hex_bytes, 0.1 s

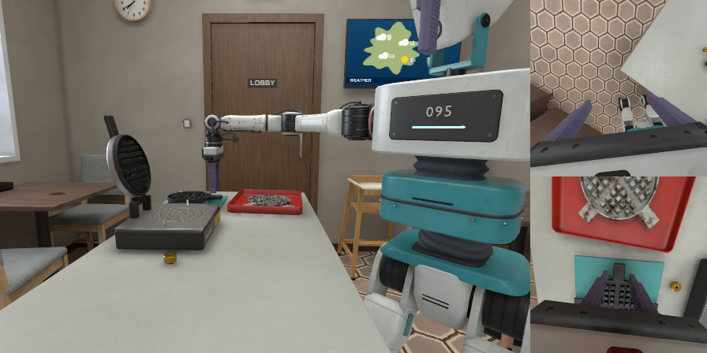R -197 226 1136, 0 100 0, -7 0 -100, 48. L 222 -97 282, 0 100 0, -67 0 74, 128. Base. Camera 290, 0 15 99, 100 -1 0

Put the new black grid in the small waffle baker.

800800800800800800A0E800800800800800800000800800800
